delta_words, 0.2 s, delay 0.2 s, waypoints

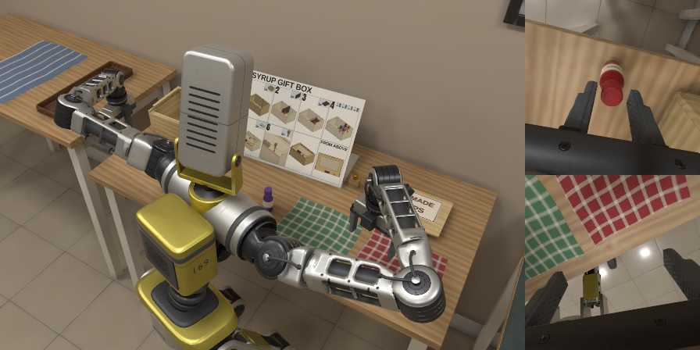R 273 959 815, 0 100 0, 68 0 -73, 110. L -490 1057 1405, 0 100 0, 51 0 86, 36. Base. Camera 1150, 0 67 74, 100 0 0

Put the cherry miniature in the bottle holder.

R down 1 L right 1 down 13 near 1 tipaway 0 B500500500
